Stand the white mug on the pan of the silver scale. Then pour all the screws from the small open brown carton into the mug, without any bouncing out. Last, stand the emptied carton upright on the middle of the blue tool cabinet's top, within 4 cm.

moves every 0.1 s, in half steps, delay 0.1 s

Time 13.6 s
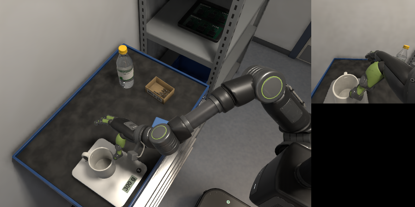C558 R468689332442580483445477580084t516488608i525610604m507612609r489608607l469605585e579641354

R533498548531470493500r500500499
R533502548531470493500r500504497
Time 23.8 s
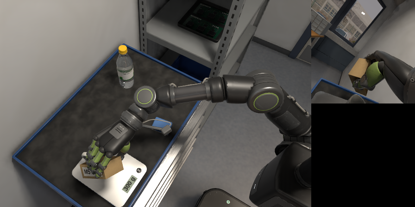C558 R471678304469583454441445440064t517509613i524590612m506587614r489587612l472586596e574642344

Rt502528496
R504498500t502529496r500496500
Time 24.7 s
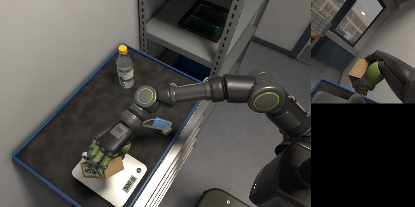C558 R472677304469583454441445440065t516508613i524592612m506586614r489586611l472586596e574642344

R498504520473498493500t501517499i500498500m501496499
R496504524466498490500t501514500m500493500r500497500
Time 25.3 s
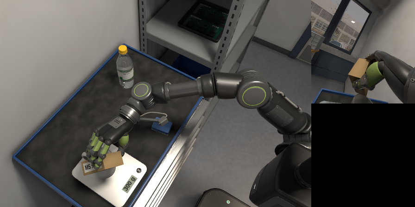C558 R471679309476569432437436456065t516507613i525591612m506587614r488587611l472586596e570650352

R495502519472500492500t504544489i499484501m500485498r500495500l499500500
R494502518474500492500t503538492i499488501m500487498r500496500
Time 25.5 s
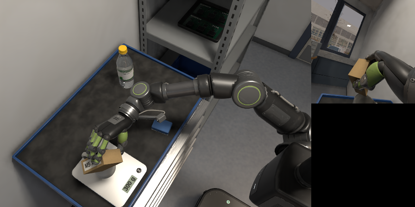C558 R470679312478563425435433463064t516508613i525590612m506586614r488586612l472586596e569654354

R494504518474500492500t502531495i500494501m500491499r500496500
R496504516474500492500t502524498i500497501m500493500r500497500
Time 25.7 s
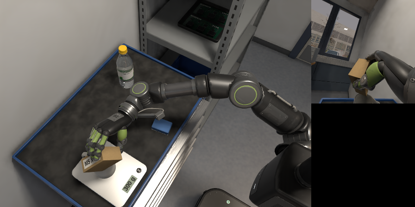C558 R469679313480556420433432469063t516508613i524588613m506586614r488586611l472584597e568657355

R496504516474500492500t501519499i500499501m500494500r500498500
R496502516477500493500t501515500i499498501m501495500
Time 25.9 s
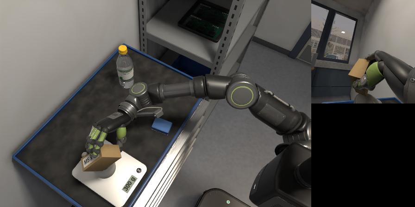C558 R469680315481550415431432475065t516508613i525592612m506586614r488586611l472584597e567660357

R498504515478502495500m501493500
R498506515478502495500t502523498i499491501m500492499
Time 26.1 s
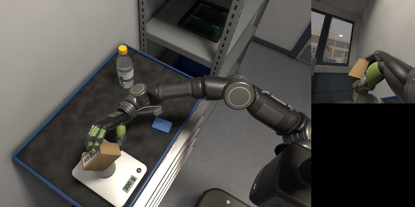C558 R468680317483542411429432482067t516506613i525593612m506587615r488586611l472584597e566664358

R497508514477500493500t503534495i499486502m500488499r500496500
R495508515479500492500t504547488i499481502m500484498r500494500
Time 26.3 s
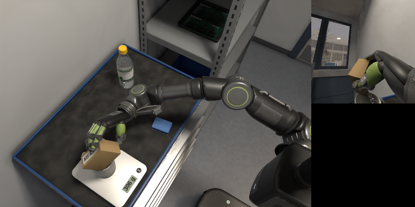C558 R468680319483535408428432488065t516507613i525590612m506587615r488587611l472584597e566667359

R495508515479500492500t504548486i499482501r500493500
R495506515477500493500t504545489i499484502m500486498
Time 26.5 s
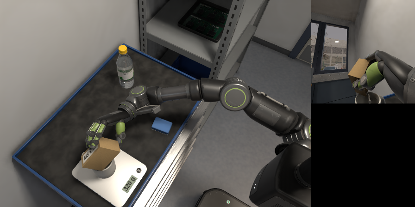C558 R467681320484529406426433492065t516507613i525591612m506585615r488585611l472584597e565670359

R498508515475500494500t504539492i499488501m500488498r501496500
R496508516475500494500t503532495i499493501m500491499
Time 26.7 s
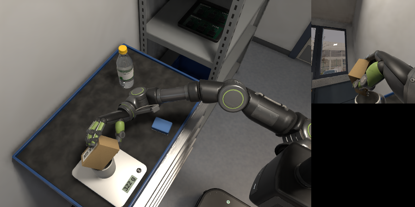C558 R467682322484524404425434496063t515508613i525589613m506586615r488585611l472584597e565671359

R498508515477500493500t503524497i499496500m500493499r500497500
R496506512480500494500t502518499i500498501m500495500r500498500
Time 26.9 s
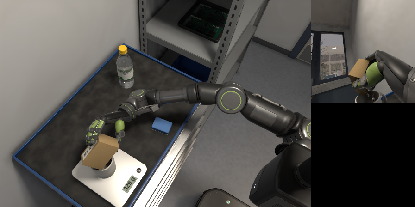C558 R466683324485514402423436503065t516508613i525591612m506586614r489586611l472584597e564676359

R498504508485500495500t501514499i500499500
R499502505488500496500t500518499i500496501m501491499r500496500
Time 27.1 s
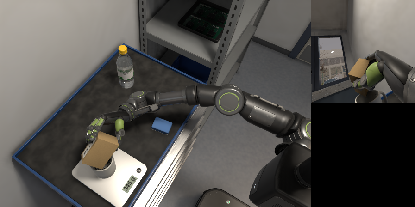C558 R465683325485508401422438507065t517508613i524591612m506587615r488586611l472584597e563678359

Rt501532495i499487502m500487499r500494500
Rt503547487i499479502m500483498r500492500
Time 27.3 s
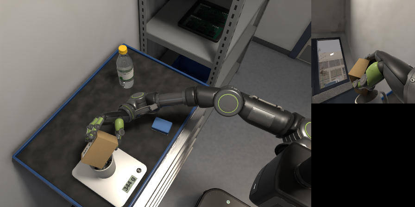C558 R465683326485505401421440509066t517507613i525592612m506587614r488586611l472584597e563679359

Rt503544489i499481502m500485498r501496500
Rt503539492i499487501m500488498r501498500
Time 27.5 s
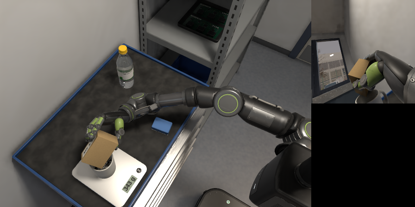C558 R465683326485504401421440509065t516507613i525591612m506585614r488585611l472584597e563679359

Rt503532495i499492501m501492499r501499500
R502496496503500501500t503523498i499496500m501495499
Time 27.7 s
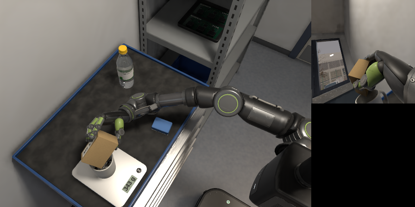C558 R465683326485505401421440509065t515507613i525591612m506585614r489585611l472584597e563679359

R503494493507500503500t503516499i499499500m501496499
R504488488515500505500t503513500i499501500m500497500r500499500
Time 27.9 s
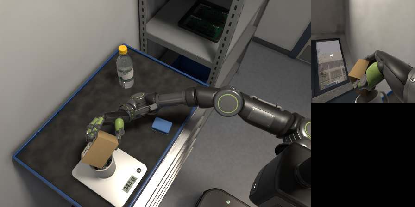C558 R465683326485505401421440509066t515506613i525591612m507585614r489585611l472584597e564678359

R506482480524500509500t502511500i499501500m500498500
R510472473532500511500t501513500i499499500m500496500
